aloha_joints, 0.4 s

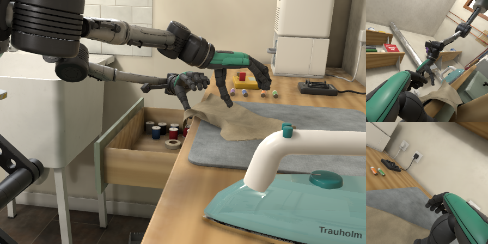R joints 88 -7 -96 63 -159 48 -102, 623 228 248, 42 19 -89, 81 36 46, 73, tips 15 2 124, 21 91 126, 4 91 125, -12 91 122, -27 92 108. L joints 17 41 7 58 139 -90 -104, 482 368 181, 44 -77 -46, -17 43 -89, 89, tips 15 5 125, 21 -99 126, 4 -99 126, -12 -99 121, -27 -97 106. Torso joints 242. Camera 607 -720 471, -13 94 -31, 99 15 3
[0.301, 0.718, 0.118, 1.011, 2.426, -1.573, -1.816, 0.92, 0.015, 0.005, 0.125, 0.021, -0.099, 0.126, 0.004, -0.099, 0.126, -0.012, -0.099, 0.121, -0.027, -0.097, 0.106, 1.541, -0.122, -1.679, 1.102, -2.772, 0.835, -1.783, 0.77, 0.015, 0.002, 0.124, 0.021, 0.091, 0.126, 0.004, 0.091, 0.125, -0.012, 0.091, 0.122, -0.027, 0.092, 0.108, 0.242]

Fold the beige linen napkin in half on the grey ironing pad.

[0.301, 0.717, 0.118, 1.011, 2.425, -1.573, -1.817, 0.93, 0.015, 0.005, 0.124, 0.021, -0.099, 0.126, 0.004, -0.099, 0.126, -0.013, -0.099, 0.121, -0.028, -0.097, 0.106, 1.518, -0.229, -1.701, 1.091, -2.806, 0.867, -1.749, 0.77, 0.015, 0.002, 0.124, 0.021, 0.091, 0.126, 0.004, 0.091, 0.125, -0.012, 0.092, 0.122, -0.028, 0.093, 0.108, 0.242]
